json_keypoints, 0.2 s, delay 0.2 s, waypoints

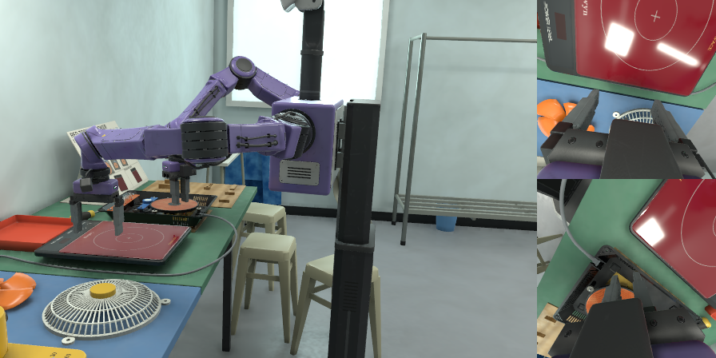R 434 51 101, -3 0 -100, 55 84 -2, 25. L 505 404 109, -1 0 -100, -99 -13 1, 94. Base. Camera -142 1447 510, 20 -95 -22, -98 -22 4
{"right": {"points": [438.4, 50.3, 221.1, 422.1, 32.0, 101.5, 446.5, 69.4, 100.8]}, "left": {"points": [506.6, 404.3, 228.5, 449.2, 396.2, 109.1, 561.8, 411.4, 108.0]}, "base": [0.0, 0.0, 0.000]}

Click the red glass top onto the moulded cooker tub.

{"right": {"points": [489.7, 73.7, 220.1, 467.1, 62.1, 100.3, 508.6, 87.3, 99.9]}, "left": {"points": [515.3, 416.2, 205.0, 459.0, 410.7, 84.9, 572.0, 422.0, 85.1]}, "base": [-0.1, 0.0, 0.000]}
